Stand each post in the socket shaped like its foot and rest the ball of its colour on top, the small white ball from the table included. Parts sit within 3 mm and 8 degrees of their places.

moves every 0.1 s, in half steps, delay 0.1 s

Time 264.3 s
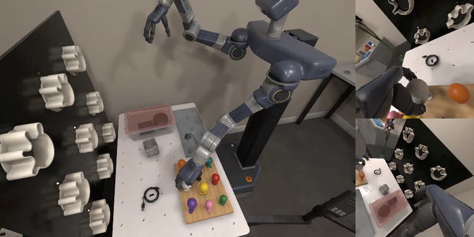C544 R472576476501600500426500433096t515488623i521606624m504606625r487607622l472604602e515587531 L503688342500600500576500565069t515496625i524412626m507412625r490457556l478458551e561670417

L499464503t500508500i500491500m500491500l500501504
L492440507r500502506l500501503
L476422516m500497500r500501504l501501505
L453420529
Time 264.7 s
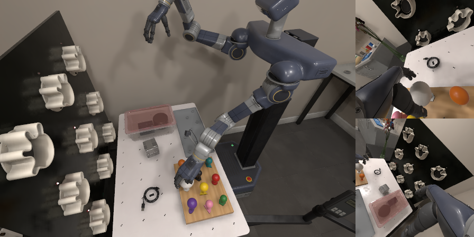C544 R472576476501600500426500433096t515488623i521606624m504606625r487607622l472604602e515587531 L502681342500600500576500565087t515504625i524402626m507403625r490459559l478459554e557667416

L431430540r500500502l500500503
L416446547l500500502
L417462549r500500502
L426476544r500500502
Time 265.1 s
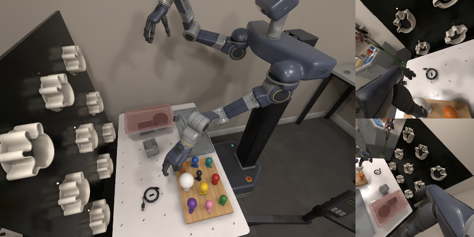C544 R472576476501600500426500433096t515488623i521606624m504606625r487607622l472604602e516587531 L488666350500600501576500566088t515505625i524402626m507402625r490459563l478460558e548658417

L440486535r500500502l501500501
L457494524r500500502e484476509
L475496514l500501501
L488498508
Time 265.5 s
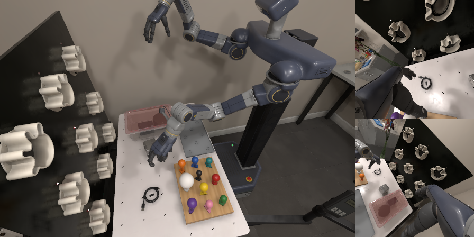C544 R472576476501600500426500433096t515488623i521606624m504606625r487607622l472604602e515587531 L474663358500600500576500566088t515505625i524402626m507402625r490460565l479460559e543652419

L495500504
hold
hold
hold
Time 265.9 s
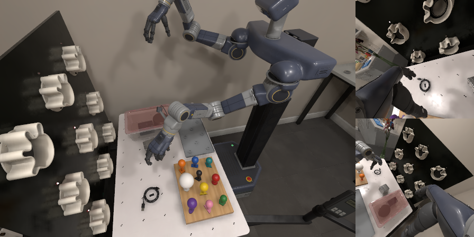C544 R472576476501600500426500433096t515488623i521606624m504606625r487607622l472604602e515587531 L472663359500600500576500566088t515505625i524402626m507402625r490460566l478461560e543651420

hold
hold
hold
L504500499
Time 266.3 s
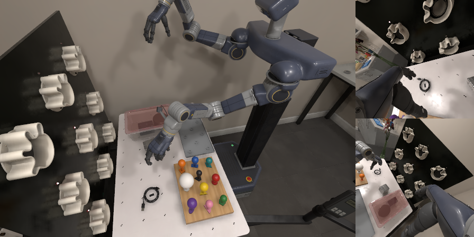C544 R472576476501600500426500433096t515488623i521606624m504606625r487607622l472604602e515587531 L472663359500600500576500565088t515505625i524402626m507402625r490460566l478461560e543651420

hold
hold
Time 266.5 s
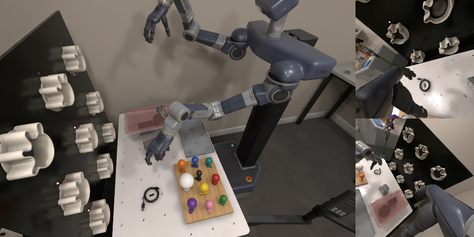C544 R472576476501600500426500433096t515488623i521606624m504606625r487607622l472604602e515587531 L472663359500600500576500565088t515505625i524402626m507402625r490460566l478461560e543651420

L502498499
hold
hold
hold
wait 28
done
